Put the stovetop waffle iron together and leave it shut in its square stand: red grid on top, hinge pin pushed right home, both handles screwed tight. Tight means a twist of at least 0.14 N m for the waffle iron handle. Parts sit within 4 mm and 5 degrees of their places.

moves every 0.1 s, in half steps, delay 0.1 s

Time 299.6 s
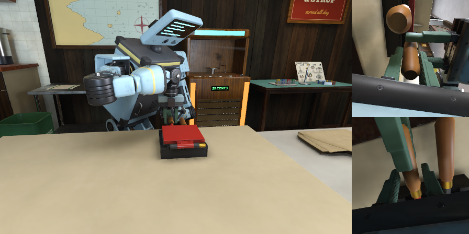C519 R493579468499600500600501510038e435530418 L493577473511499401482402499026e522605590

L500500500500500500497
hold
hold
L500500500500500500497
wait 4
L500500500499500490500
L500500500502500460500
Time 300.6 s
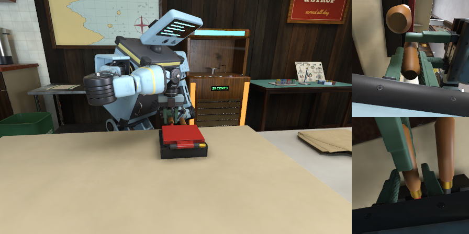C519 R493579468499600500600501510038e434530418 L493577473511499401481402499024e522605590

L500500500507500435500
L500500500507500424500
L500500500506500422500
L500500500506500422500
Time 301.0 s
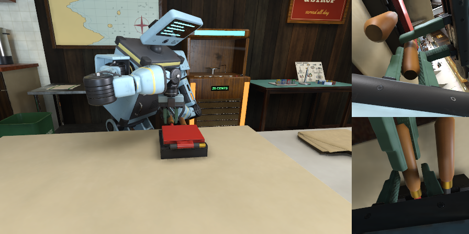C519 R493579468499600500600501510038e435530418 L493577473511499401437423494024e531601586

L501500499507500424500
L501500499507500424500
L500500500507500424500
L500500500507500424500
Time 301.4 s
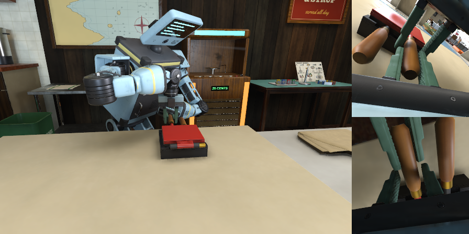C519 R493579468499600500600501510038e435530418 L493577473511499401407464490024e541594580

L500500500508500421500
L500500500508500421500
L500500500507500424500
L500500500507500424500
